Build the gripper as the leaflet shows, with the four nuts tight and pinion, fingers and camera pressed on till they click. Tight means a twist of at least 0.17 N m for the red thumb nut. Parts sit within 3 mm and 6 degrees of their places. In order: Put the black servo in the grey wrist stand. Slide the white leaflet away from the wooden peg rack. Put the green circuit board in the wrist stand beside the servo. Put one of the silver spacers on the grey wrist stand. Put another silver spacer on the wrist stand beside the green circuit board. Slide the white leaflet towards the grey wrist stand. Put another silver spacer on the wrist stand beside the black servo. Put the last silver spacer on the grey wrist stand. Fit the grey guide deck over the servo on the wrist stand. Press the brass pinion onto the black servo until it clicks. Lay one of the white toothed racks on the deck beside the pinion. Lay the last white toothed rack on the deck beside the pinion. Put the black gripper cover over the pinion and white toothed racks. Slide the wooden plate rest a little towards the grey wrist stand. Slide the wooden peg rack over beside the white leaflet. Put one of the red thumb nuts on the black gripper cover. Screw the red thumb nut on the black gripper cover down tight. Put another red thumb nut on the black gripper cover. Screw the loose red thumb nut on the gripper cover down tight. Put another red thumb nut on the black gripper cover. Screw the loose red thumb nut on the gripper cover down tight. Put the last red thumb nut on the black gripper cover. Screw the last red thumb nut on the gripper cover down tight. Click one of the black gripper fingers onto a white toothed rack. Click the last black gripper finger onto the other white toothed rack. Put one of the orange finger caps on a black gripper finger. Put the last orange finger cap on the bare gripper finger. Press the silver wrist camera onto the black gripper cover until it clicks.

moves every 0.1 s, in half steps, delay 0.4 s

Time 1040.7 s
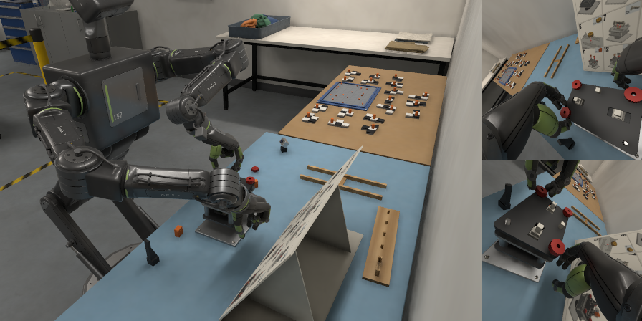C530 R498655424501600500558499582029t515525625i524569626m506569626r490540566l479539560e412598403 L484636465501600500414501449024t515473624i524434626m506433625r490460566l478461559e484569521

L497500503500508500500t501486495i498509497m500508497r500500497l501500497
L497500503500526500500t502482494i498511497m499509497
L499498504500550500500r500500497
L499498504500574500500t501484495r500500497l501499497
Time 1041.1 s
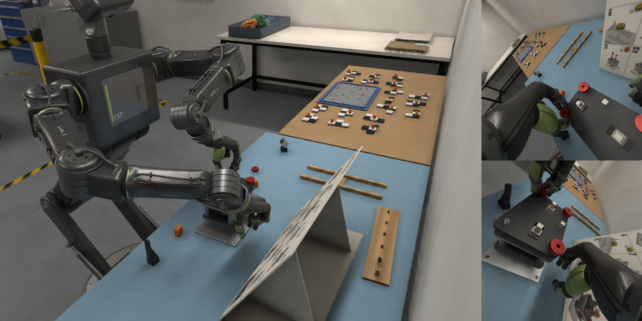C530 R498655424501600500558499582029t515525625i524569626m506569626r490540566l479539560e412598403 L484637466500600500424500435020t515471625i524436626m506434625r490460566l478461559e484573520

L499498504500588500500t500488496i498509497m500505498
L499498504500592500500t499489497m501504499r500500497
L499498504500594500500t499487496m501505498r500500497l500500498e529486574
L499498504500594500500t499485495i499510497m500506498l500500498
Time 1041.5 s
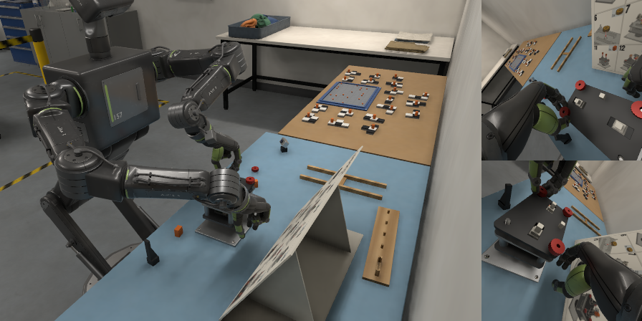C530 R498655424501600500558499582029t515525625i524569626m506569626r490540566l479539560e412598403 L484637466500600500409500458016t516468624i524437626m506437625r490460563l479461557e487570525

L499498504499594502500t500483494r500499497e525498586
L499498504499594502500l500499498
L499498504500592500500t500484495i498510497m500507497e517508581
L499500504500590500500r499499499
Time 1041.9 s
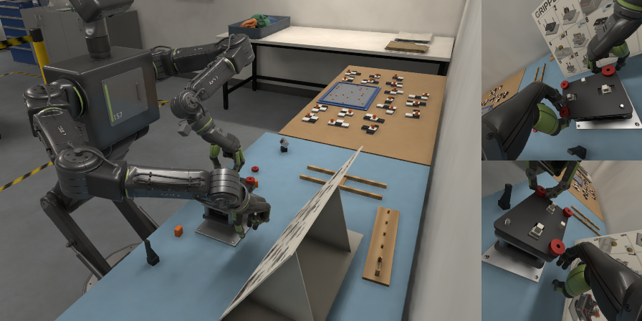C530 R498655424501600500558499582029t515525625i524569626m506569626r490540566l479539560e412598403 L484637466501600501404501527017t516469624i524437625m506436625r490460559l479460553e493568540

L499498504499586502500
L501498503499576502500r499499499l500499500e503504537
L501498503499568502500
L499498502499564502500
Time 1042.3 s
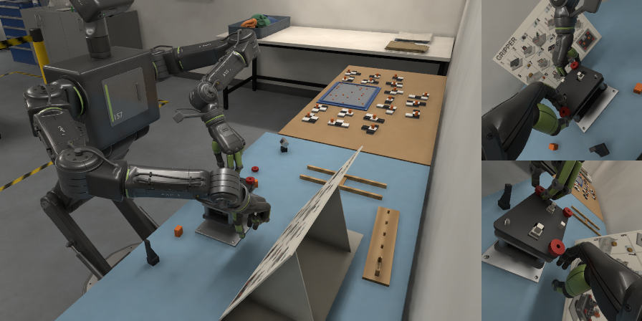C530 R498655424501600500558499582029t515525625i524569626m506569626r490540566l479539560e412598403 L484637466501600501444500583016t516468624i524437625m506436625r491459557l479459551e496569557

L500498500499564502500t500487496m500507498r500498499e510552507
L500498500499566502500t499488496i498509497m500506498e512586495
L500498500500570500500t499489497i499507498m501504499e509598486
L499498502500580500500
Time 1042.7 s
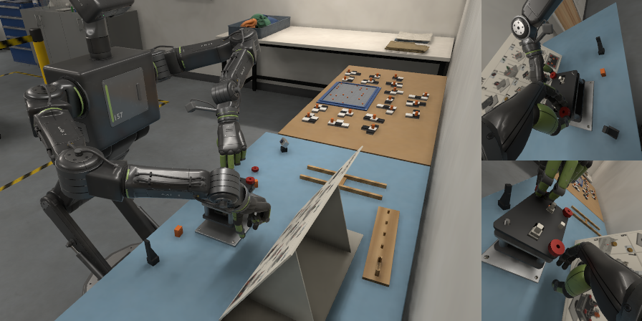C530 R498655424501600500558499582029t515525625i524569626m506569626r490540566l479539560e412598403 L484637466501600500498500600016t515468624i524437625m506436625r490458556l478458551e497571563

L499498502500586500500t498489497i499508498
L497498501498574499500
L497498501498554499500t497488496i498509497
L497498501500528500500t497485495i498510497m500505498
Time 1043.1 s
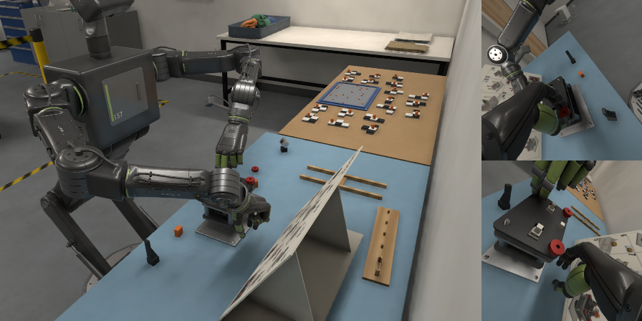C530 R498655424501600500558499582029t515525625i524569626m506569626r490540566l479539560e412598403 L485637466501600500547500588017t516469624i524437625m506437625r490457556l478458551e498588559

Lt497484495
Lt497483494i499510497m500505498
hold
Lt498489497i499507498m500503499
